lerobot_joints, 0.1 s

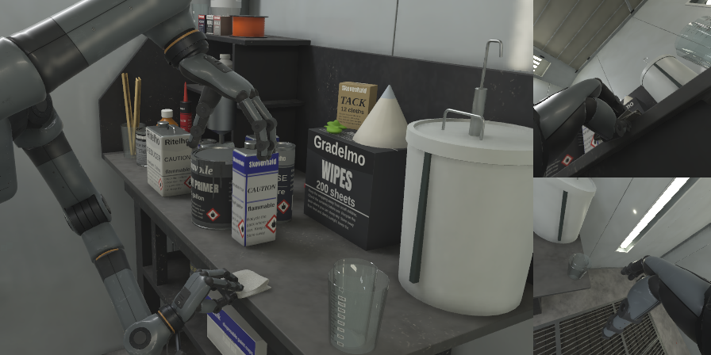R joints 95 37 -51 78 -117 96 -126, 594 37 401, 0 0 -100, 100 0 0, 96, tips 17 -13 122, 29 106 123, 6 107 125, -18 107 121. L joints 10 26 -51 62 -86 -102 127, 520 297 11, 66 74 -15, -10 -11 -99, 2, tips 17 -31 122, 24 -50 125, 6 -49 124, -13 -40 61. Torso joints 826. Camera 857 -715 598, -25 92 -30, 96 27 3
{"right_j1.pos": 95.5, "right_j2.pos": 37.1, "right_j3.pos": -51.5, "right_j4.pos": 77.6, "right_j5.pos": -116.6, "right_j6.pos": 95.8, "right_j7.pos": -125.7, "right_grip.pos": 100, "right_thumb_x.pos": 16.8, "right_thumb_y.pos": -12.7, "right_thumb_z.pos": 121.9, "right_index_x.pos": 29.1, "right_index_y.pos": 106.0, "right_index_z.pos": 123.5, "right_middle_x.pos": 5.6, "right_middle_y.pos": 107.0, "right_middle_z.pos": 124.6, "right_ring_x.pos": -18.0, "right_ring_y.pos": 106.8, "right_ring_z.pos": 121.1, "left_j1.pos": 10.2, "left_j2.pos": 25.9, "left_j3.pos": -51.3, "left_j4.pos": 61.7, "left_j5.pos": -85.8, "left_j6.pos": -102.3, "left_j7.pos": 127.5, "left_grip.pos": 2, "left_thumb_x.pos": 17.3, "left_thumb_y.pos": -31.3, "left_thumb_z.pos": 122.4, "left_index_x.pos": 23.7, "left_index_y.pos": -49.6, "left_index_z.pos": 124.6, "left_middle_x.pos": 5.6, "left_middle_y.pos": -49.3, "left_middle_z.pos": 124.1, "left_ring_x.pos": -13.2, "left_ring_y.pos": -40.2, "left_ring_z.pos": 61.1, "t1.pos": 825.8}

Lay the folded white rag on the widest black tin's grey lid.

{"right_j1.pos": 95.7, "right_j2.pos": 36.7, "right_j3.pos": -51.6, "right_j4.pos": 77.1, "right_j5.pos": -116.7, "right_j6.pos": 95.8, "right_j7.pos": -125.8, "right_grip.pos": 100, "right_thumb_x.pos": 16.8, "right_thumb_y.pos": -12.7, "right_thumb_z.pos": 121.9, "right_index_x.pos": 29.1, "right_index_y.pos": 105.9, "right_index_z.pos": 123.5, "right_middle_x.pos": 5.6, "right_middle_y.pos": 107.0, "right_middle_z.pos": 124.6, "right_ring_x.pos": -18.0, "right_ring_y.pos": 106.8, "right_ring_z.pos": 121.1, "left_j1.pos": 7.3, "left_j2.pos": 30.7, "left_j3.pos": -48.8, "left_j4.pos": 74.3, "left_j5.pos": -80.9, "left_j6.pos": -96.4, "left_j7.pos": 121.4, "left_grip.pos": 0, "left_thumb_x.pos": 18.3, "left_thumb_y.pos": -47.3, "left_thumb_z.pos": 117.3, "left_index_x.pos": 22.7, "left_index_y.pos": -37.9, "left_index_z.pos": 119.5, "left_middle_x.pos": 5.6, "left_middle_y.pos": -38.9, "left_middle_z.pos": 119.4, "left_ring_x.pos": -13.2, "left_ring_y.pos": -40.8, "left_ring_z.pos": 58.4, "t1.pos": 825.7}
